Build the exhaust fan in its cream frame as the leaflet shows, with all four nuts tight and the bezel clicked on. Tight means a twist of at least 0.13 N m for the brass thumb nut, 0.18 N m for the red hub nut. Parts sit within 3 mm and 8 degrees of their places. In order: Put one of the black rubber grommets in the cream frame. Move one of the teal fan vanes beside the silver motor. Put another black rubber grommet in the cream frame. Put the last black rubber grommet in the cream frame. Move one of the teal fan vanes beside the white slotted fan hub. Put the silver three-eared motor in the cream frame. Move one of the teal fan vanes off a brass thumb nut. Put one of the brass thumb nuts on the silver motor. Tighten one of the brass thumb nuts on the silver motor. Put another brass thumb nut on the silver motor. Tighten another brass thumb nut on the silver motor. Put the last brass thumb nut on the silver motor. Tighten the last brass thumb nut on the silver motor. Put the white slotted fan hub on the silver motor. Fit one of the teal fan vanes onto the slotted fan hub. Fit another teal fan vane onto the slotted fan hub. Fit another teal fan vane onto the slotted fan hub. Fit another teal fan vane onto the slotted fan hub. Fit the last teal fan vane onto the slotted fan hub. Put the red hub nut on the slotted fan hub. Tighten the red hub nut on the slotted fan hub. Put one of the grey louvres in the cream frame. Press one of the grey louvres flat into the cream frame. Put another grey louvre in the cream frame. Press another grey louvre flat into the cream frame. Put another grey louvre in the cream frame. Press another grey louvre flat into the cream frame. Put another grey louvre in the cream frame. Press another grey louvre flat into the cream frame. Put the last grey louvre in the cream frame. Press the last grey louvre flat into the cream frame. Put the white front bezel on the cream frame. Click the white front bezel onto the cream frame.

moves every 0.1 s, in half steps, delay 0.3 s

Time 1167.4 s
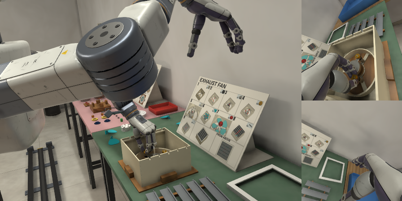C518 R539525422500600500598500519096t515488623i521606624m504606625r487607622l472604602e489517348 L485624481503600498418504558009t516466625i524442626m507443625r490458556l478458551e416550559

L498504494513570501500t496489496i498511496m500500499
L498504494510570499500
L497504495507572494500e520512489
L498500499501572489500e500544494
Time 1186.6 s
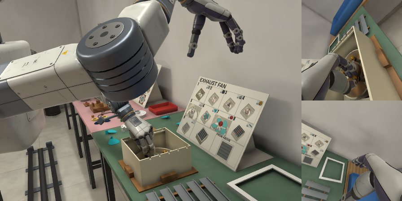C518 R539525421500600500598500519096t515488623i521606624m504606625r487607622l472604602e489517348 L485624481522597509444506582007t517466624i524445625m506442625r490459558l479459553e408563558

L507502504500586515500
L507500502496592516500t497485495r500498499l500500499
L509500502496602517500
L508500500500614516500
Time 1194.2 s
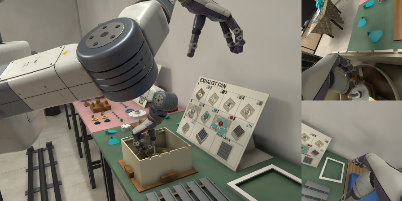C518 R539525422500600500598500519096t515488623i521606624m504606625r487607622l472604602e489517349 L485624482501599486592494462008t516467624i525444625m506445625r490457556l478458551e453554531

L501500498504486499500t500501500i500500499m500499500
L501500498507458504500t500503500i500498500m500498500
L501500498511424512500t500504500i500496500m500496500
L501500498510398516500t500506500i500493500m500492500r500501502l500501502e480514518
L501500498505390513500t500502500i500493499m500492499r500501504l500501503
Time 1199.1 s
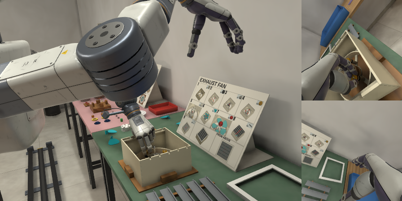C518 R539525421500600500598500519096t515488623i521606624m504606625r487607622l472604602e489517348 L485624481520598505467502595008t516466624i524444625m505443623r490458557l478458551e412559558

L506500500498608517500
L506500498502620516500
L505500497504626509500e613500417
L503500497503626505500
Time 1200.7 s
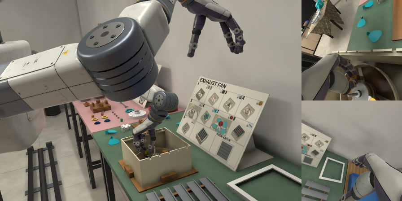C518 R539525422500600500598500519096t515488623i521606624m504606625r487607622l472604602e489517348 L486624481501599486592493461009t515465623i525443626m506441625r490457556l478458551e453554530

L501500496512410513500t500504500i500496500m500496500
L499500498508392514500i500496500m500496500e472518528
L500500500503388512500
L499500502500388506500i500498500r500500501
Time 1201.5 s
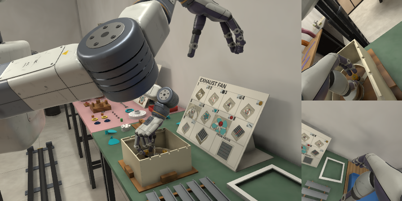C518 R539525421500600500598500519096t515488623i521606624m504606625r487607622l472604602e489517348 L486624481500600493582504557018t515470623i525437626m507436625r490457556l478458551e446558538

L494500500501392479500r500500502l500500503
L493500498501400481500t501501500r500500502l500500502
L495498495496412486500r500500502l500500502
L497498495495424489500r500500502e449508517
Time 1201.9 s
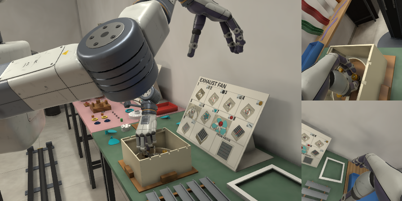C518 R539525422500600500598500519096t515488623i521606624m504606625r487607622l472604602e489517348 L486624482510599497521501598021t514471624i524435626m507435625r490460562l479461557e429557551

L497500497495430487500r500500502
L495502495495434483500e447548501
L495500497495436481500
L497502497497430480500
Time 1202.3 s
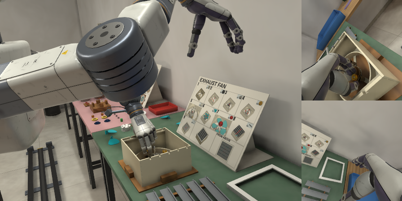C518 R539525421500600500598500519096t515488623i521606624m504606625r487607622l472604602e489517348 L485624481518598505464502593022t515472624i524435626m507435625r490460565l479461559e416555558

L501500496499418482500
L505498497500416484500
L506496500499444490500m499498501
Lm499497501
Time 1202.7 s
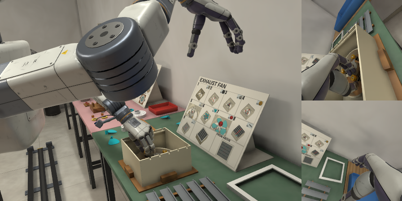C518 R539525422500600500598500519096t515488623i521606624m504606625r487607622l472604602e489517348 L484625481526596513427511568022t515472624i524435626m507436625r490460565l479461559e407565558

Lm499495501
L504506501501498502500m499495501
hold
hold
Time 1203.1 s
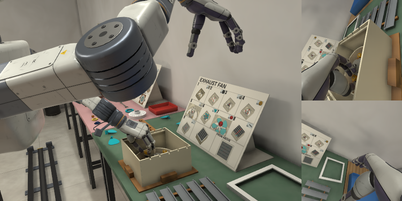C518 R539525421500600500598500519096t515488623i521606624m504606625r487607622l472604602e489517348 L485624481527594520411517542021t515472624i524435626m506437625r490460566l479461559e405577552

Lt500498500i500503500m500500501
Lt500495500i500505500m501504500
Li500506500m501505500
L500500500t500496500i500506500m501506499
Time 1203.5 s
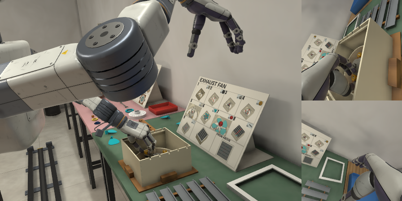C518 R539525421500600500598500519096t515488623i521606624m504606625r487607622l472604602e489517348 L485624481527594521410516541022t515472624i524435626m505434625r490460566l479461559e405578551

Lt500501500i500506500m501505500
Li500506500m500505500
Lt500498500i500502500m500501500
Lt500492498i499504498m500502498
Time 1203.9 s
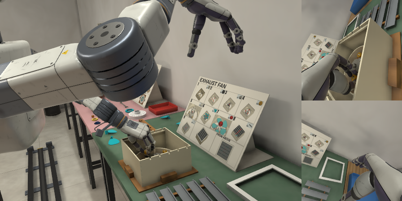C518 R539525422500600500598500519096t515488623i521606624m504606625r487607622l472604602e489517348 L485624481526594521410516541013t515468625i524441626m506440625r490460566l479461559e405578551

Lt501485496i498506497m500504497r500500497l500500497
L499500502501516502500t501483495i498508497m500507497l501500497
L501500502501538504500t501485495i498508497r500500497
L501500502502556508500t501485495i498509496r500500497l501499498
L501502502502562514500i498510496l500500498
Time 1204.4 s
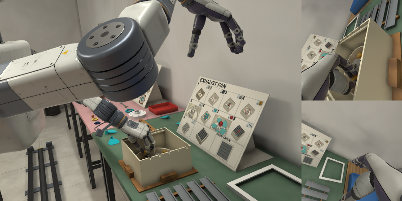C518 R539525421500600500598500519096t515488623i521606624m504606625r487607622l472604602e489517348 L485624481526594521410516541010t515467624i524444626m506442625r490460565l479461559e405578551

L503502503501566518500r500500497l500500498
L503500503501566520500i498509497r500500497l500500498
L503500503502570516500
L503500503505572513500t501484495i498508497r500499498l500499498
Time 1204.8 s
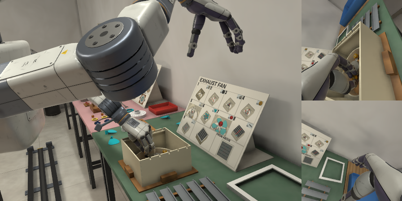C518 R539525422500600500598500519096t515488623i521606624m504606625r487607622l472604602e489517348 L485624481527595514427511567008t515466624i524444625m506443624r491460561l479460555e406568556

L503500503507574511500
L503502503505580513500
L505502503500588516500m499504499r499499499l500499499
L505500503496594517500
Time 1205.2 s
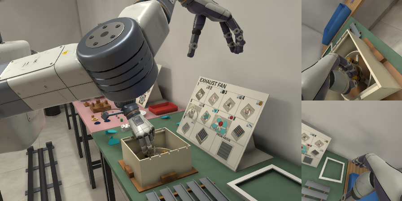C518 R539525421500600500598500519096t515488623i521606624m504606625r487607622l472604602e489517348 L485624481521598506458504591008t516467624i524444626m506443624r491460558l479460553e413557559

L505500503498604517500
L506500500502616514500t499485495i497510496r500499499
L506500498504624509500
L503500497503626503500e598496417
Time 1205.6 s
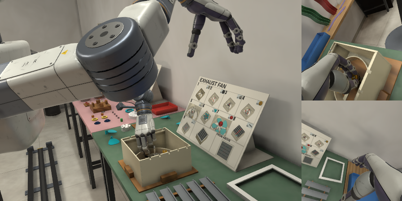C518 R539525421500600500598500519096t515488623i521606624m504606625r487607622l472604602e489517348 L485624481512599496519501598008t516466624i524443626m506443625r490459557l478459552e425557554

L501500498503626497500
L501500498502626493500
L499500498496624486500e546482453
L500500500492618484500
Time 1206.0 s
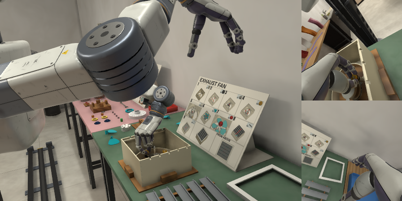C518 R539525422500600500598500519096t515488623i521606624m504606625r487607622l472604602e489517349 L485624481501600492583504555008t516466624i524443626m505443625r490458556l478458551e443559540

L500500500493580487500
hold
Lt498485495r500499500
hold
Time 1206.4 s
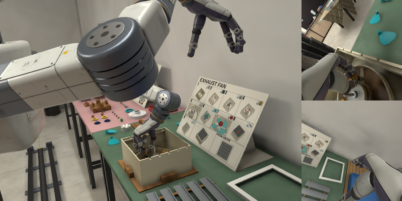C518 R539525422500600500598500519096t515488623i521606624m504606625r487607622l472604602e489517349 L485624482501599488597496476008t516466624i524443626m505443625r490458556l478458551e452556531

hold
L501500498502492499500t499493498i499505499m500502499
L501500496505478503500t501500500i500499500m500501500r500501500
L501500496508444508500t501502500i500498500m500498500
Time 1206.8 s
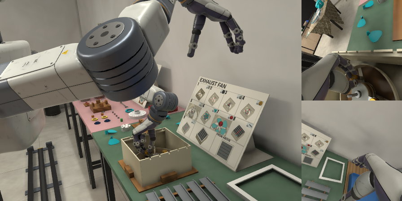C518 R539525422500600500598500519096t515488623i521606624m504606625r487607622l472604602e489517348 L485624482501599486592493461008t515466624i524443626m505443625r490457556l478458551e453555530

L501500496512412513500t501504500i500496500m500496500e489516507
L501502498508392514500t500506500i500493500m500493500r500501502l500501501
L500500500503388510500t500504500i499494499r500502503l500501504e456512546
L499502502499388504500m501497500r500501506l500501503
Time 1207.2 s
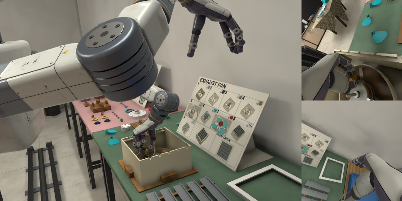C518 R539525422500600500598500519096t515488623i521606624m504606625r487607622l472604602e489517348 L485624481501599489597496476012t516467625i524441626m505442625r490458556l478458551e453556530

L497500503498386501500i500499500l501501505
L497500503498386499500t499499500i500501500r500500503l501501504e414502574
L497500503496386493500r500500502l501501504
L496500501498386484500i500501500r500500502l500500502
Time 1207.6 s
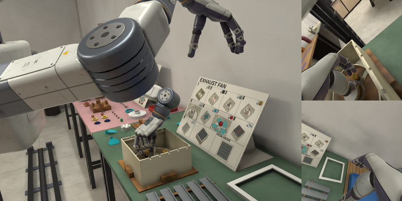C518 R539525421500600500598500519096t515488623i521606624m504606625r487607622l472604602e489517348 L486624481500600493587503548023t516472624i523434625m506435625r490460560l478460554e445559538

L494500500501388479500r500500502
L493498498499398482500r500500502l500500501e417478548
L495498495496412486500
L497498495495422489500e447510518
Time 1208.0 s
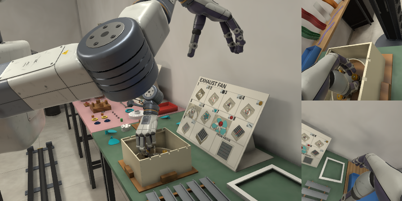C518 R539525422500600500598500519096t515488623i521606624m504606625r487607622l472604602e489517348 L486624481509600496529501596022t515471624i523435625m506435625r490460564l479461559e428559551

L497500495494428485500
L495502495495430481500e439558497
L495500495496432478500
L497500497497424480500
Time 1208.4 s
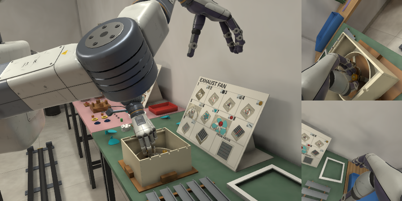C518 R539525422500600500598500519096t515488623i521606624m504606625r487607622l472604602e489517348 L485624481518598505467502594021t515471624i524435626m506435625r490460566l479461560e415557558

L501500496499412482500
L506498498498424486500m499498501
L509498504500456492500
Lm499496501
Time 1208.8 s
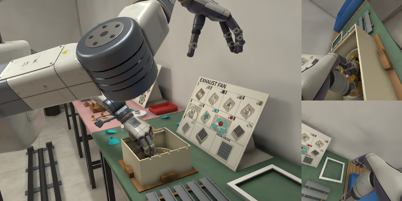C518 R539525422500600500598500519096t515488623i521606624m504606625r487607622l472604602e489517348 L484624481526596512428511569021t515471624i524435626m507436625r490460566l479461560e405569556

Lm499495501
hold
Lt500495500i500506500m500505500
hold
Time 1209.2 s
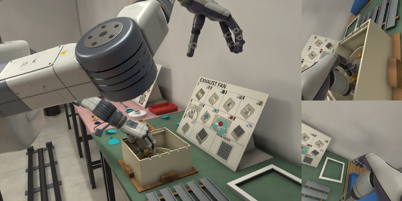C518 R539525421500600500598500519096t515488623i521606624m504606625r487607622l472604602e489517348 L485624481527594520410517541021t515471624i524435626m506436625r490460566l479461560e403580550

Lt500495500i500506500m501506500
Lt501500500i500506500m501506500
Li500506500m500506500
Lt500498499i500503499m500502499
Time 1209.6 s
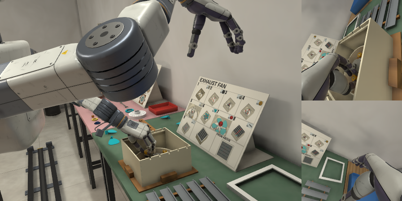C518 R539525421500600500598500519096t515488623i521606624m504606625r487607622l472604602e489517348 L485624481527594521410516541016t515469625i524439626m506438626r490460566l479461560e403580550

Lt501490498i499503499m500502498l500500499
Lt501483496i499504498m500504497r500500497l500500497
Lt502480494i498507497m499507496l501500497
Lt501482494r500500497
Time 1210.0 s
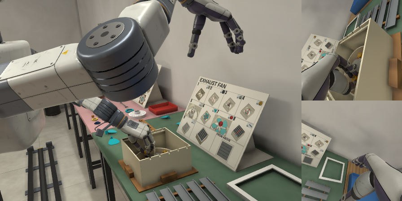C518 R539525421500600500598500519096t515488623i521606624m504606625r487607622l472604602e489517348 L485624481527594521410516541012t515470625i524444626m506442626r490460566l479461560e404580550

L502500499501506502500i498508497r500500497l501499498
L500500500501524502500m500505498l500500498
L501500502502546506500r500500497l500500498
L501500504501560510500r500500497l500500498
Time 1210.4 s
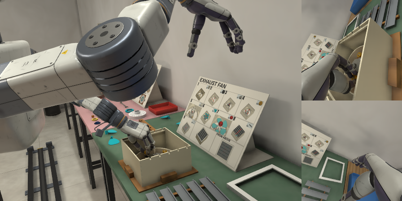C518 R539525422500600500598500519096t515488623i521606624m504606625r487607622l472604602e489517348 L485624481526594521410516541009t515466625i524443626m506443624r491460563l479461557e403580550

L503500503500566516500
L505500503501568518500t502484495i498509497r499499498l500499498
L505500503503570518500
L505500503506572515500
